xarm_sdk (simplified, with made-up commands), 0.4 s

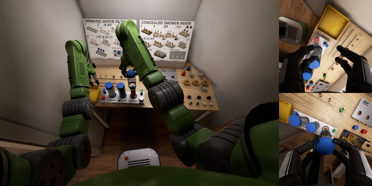R 563 -10 310, 0 0 -100, 27 -96 0, 36, tips 19 -26 146, 18 26 146, -18 26 146, -18 -27 146. L 611 245 216, 0 0 -100, 94 33 0, 58, tips 19 37 147, 18 -37 146, -18 -37 147, -18 36 146. Base. Camera 102 -6 846, 51 -6 -86, -12 -99 0
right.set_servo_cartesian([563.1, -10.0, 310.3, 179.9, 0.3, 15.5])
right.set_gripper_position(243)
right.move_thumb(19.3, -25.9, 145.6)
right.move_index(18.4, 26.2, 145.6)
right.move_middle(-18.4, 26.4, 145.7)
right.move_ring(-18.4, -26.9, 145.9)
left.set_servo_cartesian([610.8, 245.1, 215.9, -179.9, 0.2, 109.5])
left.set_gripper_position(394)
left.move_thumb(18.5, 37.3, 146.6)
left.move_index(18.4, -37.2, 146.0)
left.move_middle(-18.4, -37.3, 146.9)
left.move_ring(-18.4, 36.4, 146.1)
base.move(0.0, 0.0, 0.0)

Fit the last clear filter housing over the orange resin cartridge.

right.set_servo_cartesian([563.3, -10.2, 300.0, 180.0, -0.2, 15.8])
right.set_gripper_position(145)
right.move_thumb(17.8, -5.9, 137.8)
right.move_index(19.4, -2.9, 134.6)
right.move_middle(-17.4, -3.8, 133.7)
right.move_ring(-17.4, 3.9, 133.0)
left.set_servo_cartesian([610.8, 244.4, 216.0, -179.9, 0.2, 109.5])
left.set_gripper_position(395)
left.move_thumb(18.4, 37.6, 146.8)
left.move_index(18.4, -37.9, 146.1)
left.move_middle(-18.4, -37.2, 146.9)
left.move_ring(-18.4, 36.6, 146.1)
base.move(0.0, -0.1, 0.0)
